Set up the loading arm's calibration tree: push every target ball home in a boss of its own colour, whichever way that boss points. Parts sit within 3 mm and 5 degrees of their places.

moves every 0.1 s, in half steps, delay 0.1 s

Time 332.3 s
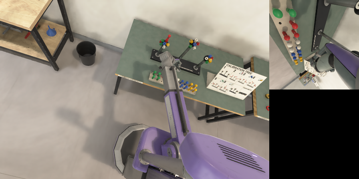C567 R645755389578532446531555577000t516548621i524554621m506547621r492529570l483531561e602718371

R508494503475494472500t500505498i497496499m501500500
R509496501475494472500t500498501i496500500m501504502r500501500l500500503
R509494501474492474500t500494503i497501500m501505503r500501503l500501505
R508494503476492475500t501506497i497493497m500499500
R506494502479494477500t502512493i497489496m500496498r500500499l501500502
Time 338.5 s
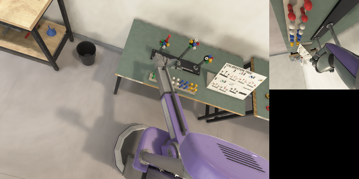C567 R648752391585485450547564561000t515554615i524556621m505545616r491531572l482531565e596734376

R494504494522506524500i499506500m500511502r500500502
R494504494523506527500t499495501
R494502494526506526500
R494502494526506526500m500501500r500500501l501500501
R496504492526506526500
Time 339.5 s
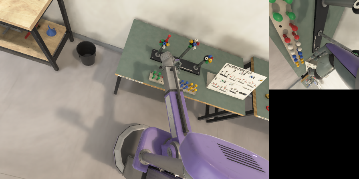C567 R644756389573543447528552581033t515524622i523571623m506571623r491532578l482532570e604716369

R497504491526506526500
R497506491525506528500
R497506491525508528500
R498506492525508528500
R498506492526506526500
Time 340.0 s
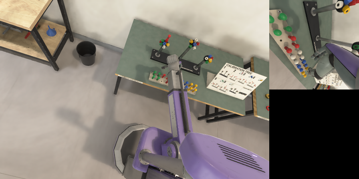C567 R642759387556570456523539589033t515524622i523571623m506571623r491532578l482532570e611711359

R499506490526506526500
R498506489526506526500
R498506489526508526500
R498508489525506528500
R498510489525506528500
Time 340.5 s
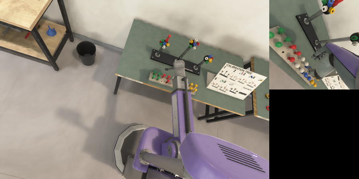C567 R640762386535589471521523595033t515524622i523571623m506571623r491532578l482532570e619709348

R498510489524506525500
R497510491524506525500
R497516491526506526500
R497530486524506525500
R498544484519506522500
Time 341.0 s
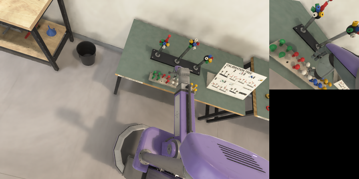C567 R638766384511599490522507597033t515524622i523571623m506571623r491532578l482532570e627713337

R497556486512504515500
R498564489507502507500
R498564489
R499558490
R499546494
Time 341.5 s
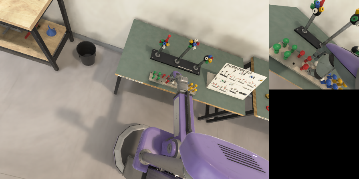C567 R637781382500600500525500597033t515524622i523571623m506571623r491532578l482532570e629726329

R499536497
R499530497
R501524498
R501514498
hold
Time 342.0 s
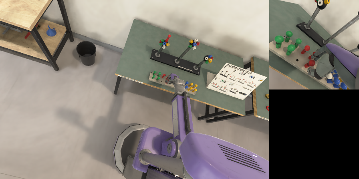C567 R637791381500600500525500597033t515524622i523571623m506571623r491532578l482532570e629734329

hold
R502500501t500503500i500496500m500498500
R502500504t500506500i500493500m500494500
Rt500506500i500493500
Rt500506500i500492499m500494500
Rt500505500i500493499m500494500
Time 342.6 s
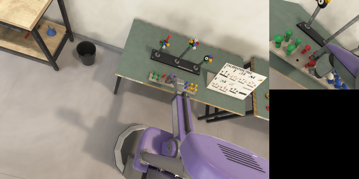C567 R637791382500600500525500597023t515528622i523566623m506567623r491532578l482532570e629735330

Rt500500499i500498500m500494500
Rt501508497i500497499m500497498r500499499
R501500498t503521492i499492498m499493496r500499496l501500497
Rt503527489i498489497m499490495l502499496
Rt503524490i498488497r500499496
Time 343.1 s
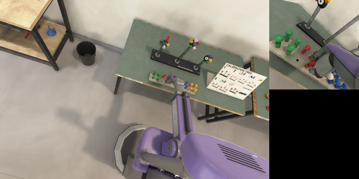C567 R637792382500600500525500597018t515530622i524563623m506564623r491531577l482532570e629735330

Rt502522491r500499496l502500496
Ri498487497m500488495r500499496l502499496
Rr500499496
Rr500499496l501499496
hold
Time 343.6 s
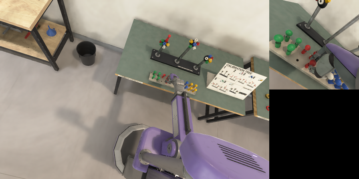C567 R637792382500600500525500597017t515531622i524562623m506564623r492530572l483531563e629735330

Rt503523491r500499496l500500497
Rt503524491r500499496l500500498
hold
Rt503525490i497487497m499487495r500500496l501501498
R501492498t504526489i497487496m499487494
R501484498t504527488i497486496r500500497
R501476498m500487494r500500497
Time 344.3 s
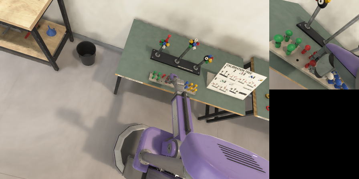C567 R637791382500600500525500597017t515531622i524562623m506563623r492529566l483531557e629734330

R501472498
R503466499
R503458502i498484495
R502448504
R504434505
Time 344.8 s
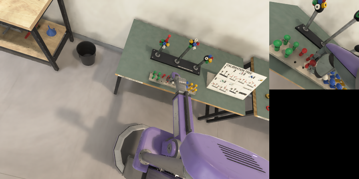C567 R637783382500600500525500597017t515531622i523562623m506563623r492529564l483531556e629728330

R504424508497500498500
R506422509493498493500
R505438511486496486500t503530486i497484495m499485493
R505456511480494480500t504531486i497483495
R505472511476494475500
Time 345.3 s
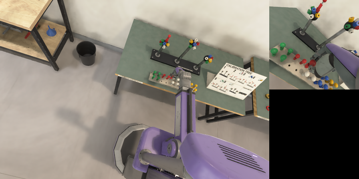C567 R638766384505600495524504597016t515531622i524562623m506563623r492529564l483531556e629713334

R504482508475494472500m499484493
R504488508475492472500
R504490508475492472500
R504492508474494474500
R504492505474494474500
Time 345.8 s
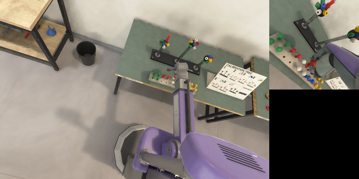C567 R640761386530592475521519596016t515531622i525561623m505563623r492529564l483531556e621708346

R506490506475494472500
R506490506475492472500
R506492506474492474500
R504492505473494472500
R507492504475494472500
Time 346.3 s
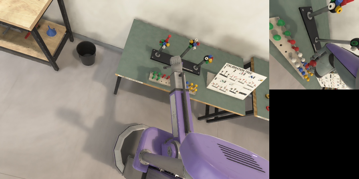C567 R642759387552574458522536591016t515531622i525561623m505563623r492529564l483531556e613709358

R507492504475494472500
R507492504475492472500
R507494504474492474500
R505494503474494474500
R505494503475494472500
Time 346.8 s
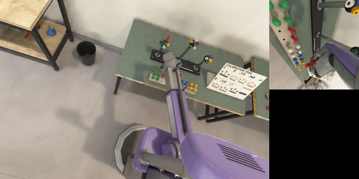C567 R644756388571548448527549583016t515531622i525561623m505563623r492529564l483531556e605714367

R507492504475492472500
R508494503474492474500
R508494503474494474500
R509494501475494472500
R508494503475494472500
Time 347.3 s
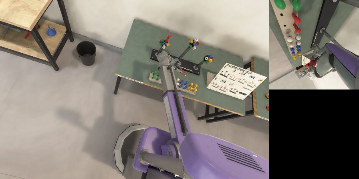C567 R646754390582517445536560572016t515531622i525561623m505563623r492529564l483531556e599723374

R508492503475494472500i496483495
R508494503478494476500
R507494500480494480500
R506496499484496485500
R504498501491496489500
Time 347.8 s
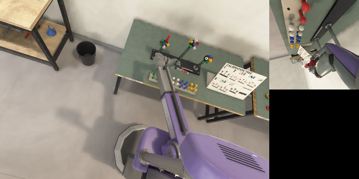C567 R648751391585486449546564561016t515531622i523561623m505563622r492529564l483531556e596733376

R503498499494498494500
hold
hold
hold
hold
B501502500
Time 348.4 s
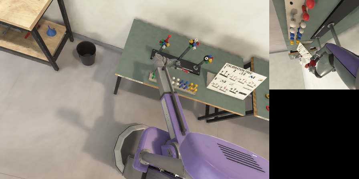C567 R648751391585479452549565558016t515531622i523561623m505563622r492529564l483531556e596736377

B502508500
B504517500
B507526500
B509534500
B511542500
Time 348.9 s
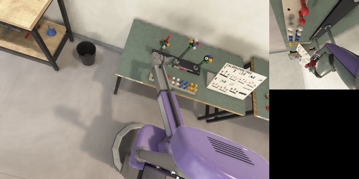C567 R641751396585479452549565559016t515531622i523561623m505563622r492529564l483531556e590736381

B513549500
B514555500
B515560500
B517564500
B518566500
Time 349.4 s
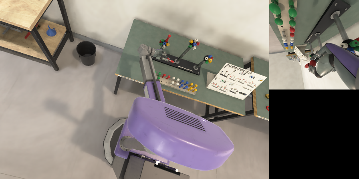C567 R616751412585479452549565559016t515531622i523561623m505563622r492529564l483531556e566736396

B518567500
B517566500
Rt503531485i497483494m500485493 B517565500
B516563500
B515559500
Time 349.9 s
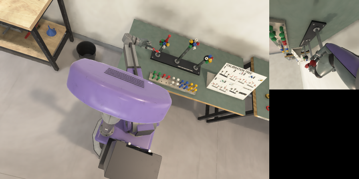C567 R585751433585479452549565558016t514531622i523561623m505563623r492529564l483531556e535736417

B514554500
B513548500
B511541500
B508532500
B506524500
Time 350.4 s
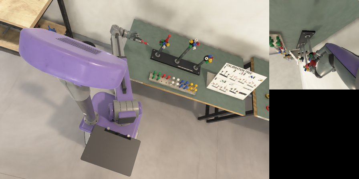C567 R562751448585479452549565558016t514531622i523561623m505563623r492529564l483531556e511736432

B504516500
B502507500
hold
hold
hold
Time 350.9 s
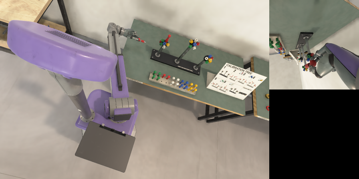C567 R557751451585479452549565559016t514531622i523561623m505563623r492529564l483531556e505735437

hold
R508504506
R519510515
R530516527
R538522537
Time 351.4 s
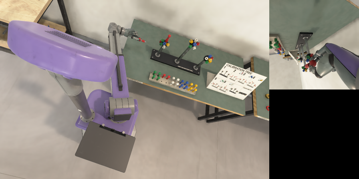C567 R559752453585479452549565558016t514531622i523561623m505563623r492529564l483531556e506737438

R550530545501502498500
R557534552
R560536559
R561536557500500500500
R562532551
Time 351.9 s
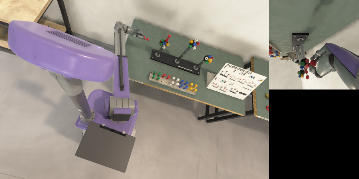C567 R573761467584478450551564558016t514531622i523561623m505563623r492529564l483531556e517744452

R565526540500500500500
R563514520
R559504501
R547496488
R530494487
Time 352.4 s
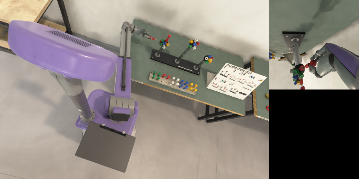C567 R588766473584478450551564557016t514531622i523561623m505563623r492529564l483531556e530750461

R515494491
R506496494
hold
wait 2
R506496494501500498500
R511496491
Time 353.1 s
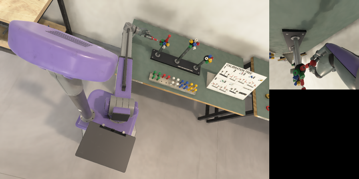C567 R591766472584478450551564557016t514531622i523561623m505563623r492529564l483531556e534750459

R514494490
R514494490
R514494490
R513496492
R512496493t504530486i497481494
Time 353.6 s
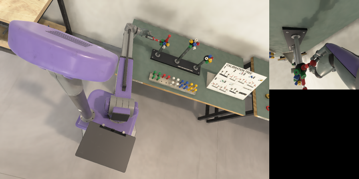C567 R594765470584478450551563558016t514531622i523561623m505563623r492529564l483531556e536749457

R510496492
hold
R503496495
hold
hold
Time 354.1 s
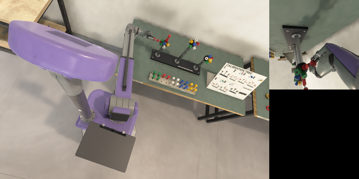C567 R596764469584478450551563558016t514531622i522561623m505563622r492529564l483531556e538749456

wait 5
R503496495
R506496494
R508496491
R510496492t503530486i499482494m501485493
R510496492
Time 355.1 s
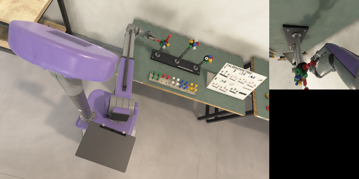C567 R597764468584478450551563558016t514531622i522561623m505563622r492529564l483531556e539748455

R506496494
R506496494500502500500
R507496493
hold
hold
hold
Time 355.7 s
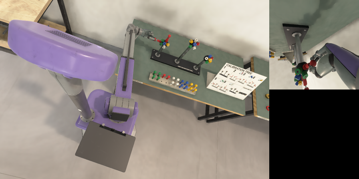C567 R598764468584478450551563558016t514531622i524561623m506563623r492529564l483531556e540748455

hold
R504496493
R501496496
R499498497
R498498496
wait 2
Rt502516495i498490498m500492497r500500499
Rt500499500i500499500m500499500r500499500l501500500
Ri500501500m500501500r499500500l499500500
Rr500500499l499500500
R499498497t500499500i500501500m500500499r500501500l500500501
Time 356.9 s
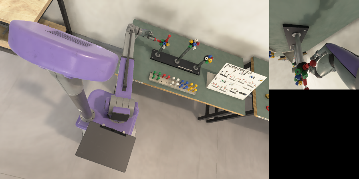C567 R597764468583478450552563558020t514530622i524563623m506566623r492528565l483531556e539748455

Ri500502500m500500499l501500500
Rt500495499i500505499m500504499r500500501l501500501
Rt501493500i500510500m500507500r500501506l500499505
Ri500507500m500508500r499501507l499500509
Rt501497500i500503500m500503500r499501505l499500507
R497500501t501500500m500499500r499501503l500501504
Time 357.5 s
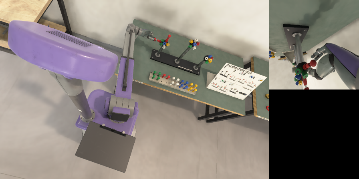C567 R597764468583478449552564557035t514523622i524572623m506574623r492530571l482530563e539748456

R487502506m500497500r500501503l500501502
R476502511r500501503l500501502
R468504515r500501503l500501502
R470506516r500501504l500501506
R474506514l500501505
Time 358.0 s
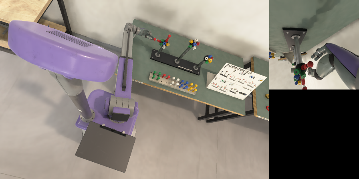C567 R592765471583478450552563557033t515523622i524571623m506572623r491531575l482532566e535749458

R482502510
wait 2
R502498497
hold
R501496496
R496492492502502504500
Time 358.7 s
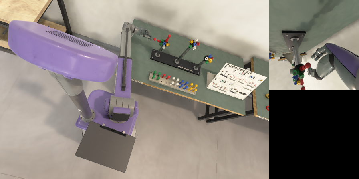C567 R589766473583478449552564557033t515523622i524571623m506572623r492532578l482532570e532750461

R489484488504504508500
R482474481508508513500
R475468472511510517500
R473464465516514520500
R474462459520516525500
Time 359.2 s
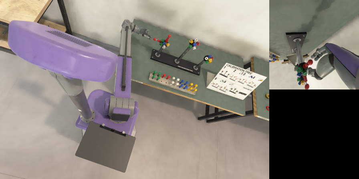C567 R585762470582487445549565558033t515523622i524571623m506572623r492532578l482532570e530742458

R480466454522516529500
R488470449522514529500
R499474447523512527500
R510480444526512526500
R523488443526512526500
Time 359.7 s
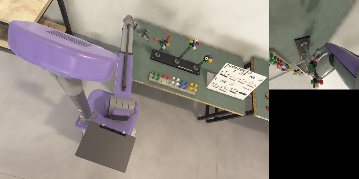C567 R580756458575517436541564565033t515523622i524571623m506572623r492532578l482532570e532724448

R530494443527510528500
R539502442528508526500
R547506440528506526500
R552510439528506526500
R555512438530506524500
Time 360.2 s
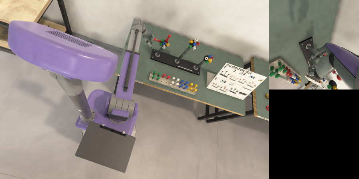C567 R588756443562549438532556577033t515523622i524571623m506571623r492532578l482532570e546713429

R553512437530506524500
R553512437530504524500
R552512439530504524500
R553514437530506524500
R553514437530506524500
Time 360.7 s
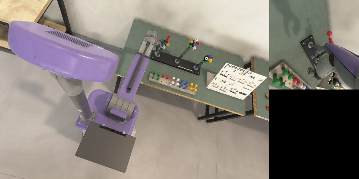C567 R601761428545576452525540588033t515523622i524571623m506571623r492532578l482532570e565710404

R555514438530504524500
R555516438528504523500
R556518436530506524500
R555518435530506524500
R555518435530506524500
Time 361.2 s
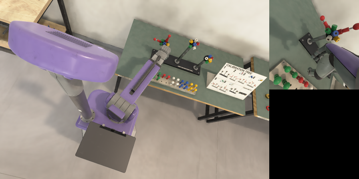C567 R614766413524593473522522595033t515523622i524571623m506571623r492532578l482532570e584712379

R552522439528506523500
R549528441526504522500
R540540447521504519500
R530552455516504515500
R514560471509502508500
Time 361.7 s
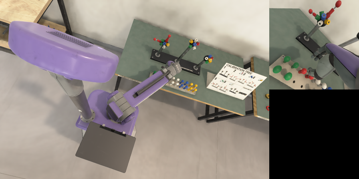C567 R626774399504600496524503597033t515523622i524571623m506571623r492532578l482532570e601720357

R503562485
R499552494500500500500
R499542497
R501534498
R500528500
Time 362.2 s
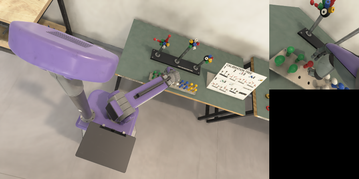C567 R628788395500600500525500597033t515523622i524571623m506571623r492532578l482532570e604732353

R500514500
hold
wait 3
R500500500
R499500502
hold
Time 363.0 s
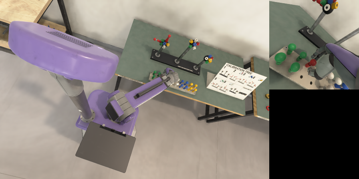C567 R628792395500600500525500597033t515523622i524571623m506571623r492532578l482532570e605735353

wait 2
R500496500t500503500i500497500m500497500
R502496501t500505500i500496500m500495500
R502496501i500496500
Rt500504500i500496500m500495500
Rt500504500i500496500m500495500
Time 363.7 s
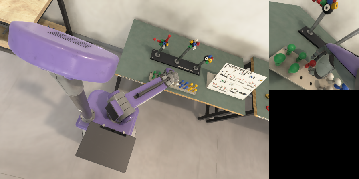C567 R628791395500600500525500597025t515527622i524568623m506567623r492532578l482532570e605735354

Rt500504500i500496500m500495500
Rt500499500i500495500m500501500
Ri500495500m500501500
Rt500502499i499500500m500498499
Rt501516495i499496499m500492497r500499497l501500499
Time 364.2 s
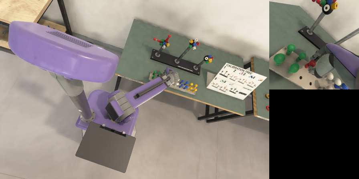C567 R628791395500600500525500597021t515528622i524562623m506565623r492532578l482532570e605735354

Rt502522492i498493498m499489496r500499496l501499496
Rt502518494l502499496
Rt502519494i498490498m499488496r500499496l502499496
Rt502522492i498488497m500487495r500499496l502500496
Rt502523491r500499496l501499496
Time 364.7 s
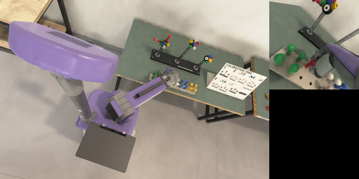C567 R628791395500600500525500597017t515531621i524563623m506564623r492531575l483531566e605735354

Rr500499496l501499496
Rt502524490m499487494r500499496l500499496
Ri498488497m499486494r500499496
Rt503525490r500499496l500500498
R500494500t503526489i498487496m500485494r500499496l500501498
